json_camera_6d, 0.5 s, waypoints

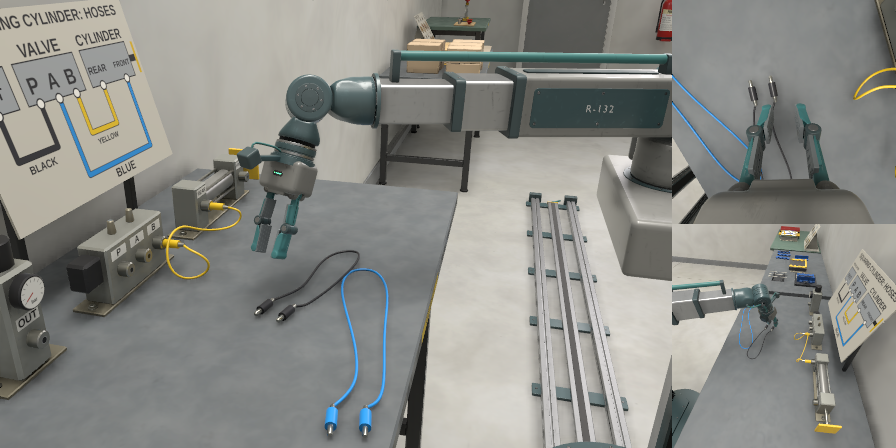R -101 33 943, -26 97 4, -80 -24 54, 28. Camera 490, 0 -92 -39
{"arm": {"position": [-0.101, 0.033, 0.943], "rotation": [-0.536, -0.105, -0.837, -0.804, -0.239, 0.545], "gripper": 0.028}}

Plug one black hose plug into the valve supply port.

{"arm": {"position": [-0.095, 0.060, 0.936], "rotation": [-0.411, -0.075, -0.909, -0.890, -0.183, 0.417], "gripper": 0.028}}
